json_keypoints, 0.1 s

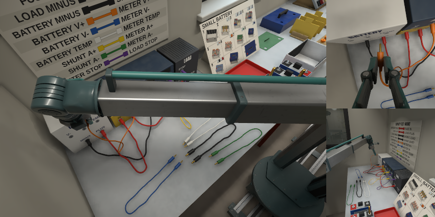R 822 -665 222, -6 -37 -93, -99 16 0, 11. Base. Camera 789 -234 700, -33 -51 -80, -79 61 -6
{"arm": {"points": [829.9, -620.8, 333.8, 837.4, -667.1, 222.3, 806.8, -662.0, 222.4]}, "base": [0.0, 0.0, 0.000]}

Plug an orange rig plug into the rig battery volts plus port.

{"arm": {"points": [852.4, -629.3, 279.5, 860.2, -674.3, 168.1, 840.2, -673.4, 168.1]}}
